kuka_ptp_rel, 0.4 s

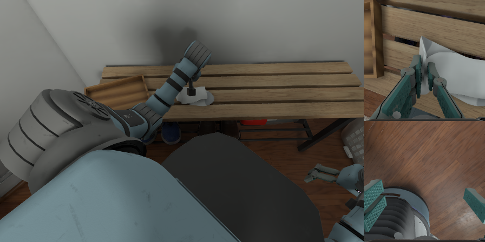R joints 32 0 83 0 -115 0, 454 -212 490, 0 0 -100, 0 -100 0, 120. L joints 25 18 95 -7 -115 48, 418 398 521, 3 40 -92, 86 -48 -18, 8. Torso joints 12. Camera 81 48 1078, 36 35 -86, 69 -72 -1

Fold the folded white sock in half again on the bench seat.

R: PTP_REL {A1 -0.01, A2 -0.03, A3 0.05, A4 -0.05, A5 -0.03, A6 -0.01}
L: PTP_REL {A1 -4.16, A2 13.05, A3 -1.21, A4 27.12, A5 6.32, A6 10.01}
L: GRIP(5.6)
